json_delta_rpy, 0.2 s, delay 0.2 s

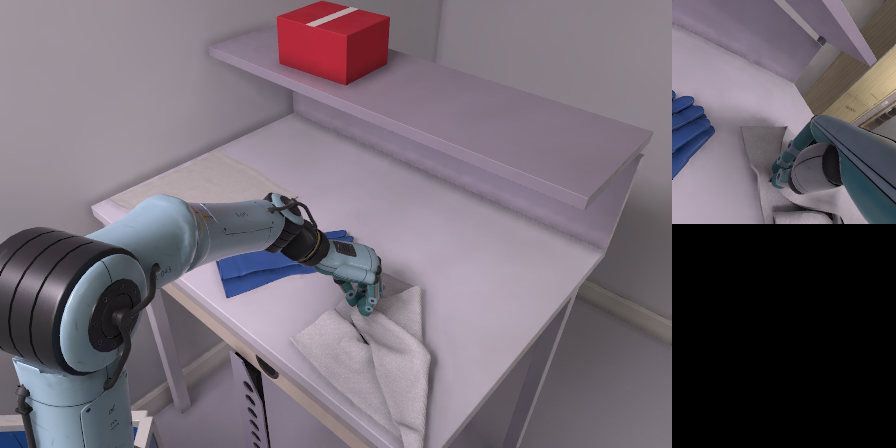R 529 367 32, 11 2 -99, 98 17 11, 0, tips 18 48 150, 26 63 150, 5 62 150, -15 58 144, -33 60 130. Camera 457 -380 788, 3 79 -61, 100 -4 0

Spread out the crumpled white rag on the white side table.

{"arm": {"position": {"x": 8.9, "y": -2.2, "z": 15.7}, "rotation": {"roll": -0.1, "pitch": 0.9, "yaw": -0.9}}}
